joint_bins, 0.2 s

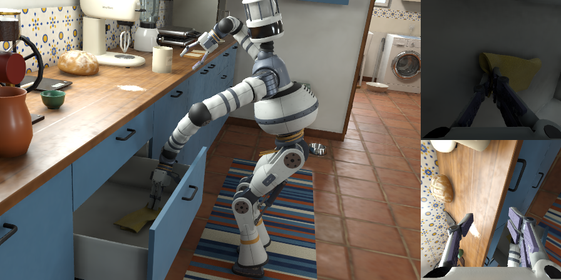R joints 149 29 94 120 -93 -83 -10, 415 -26 1021, 65 18 -74, -72 -19 -67, 70. L joints 90 42 56 75 -127 -59 53, 408 416 486, 8 48 -87, 13 86 49, 5. Torso joints 378. Camera -55 1882 1363, 16 -92 -35, -97 -20 9

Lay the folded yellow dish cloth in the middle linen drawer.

128 128 128 128 128 128 128 149 127 124 133 118 143 123 135 3 128
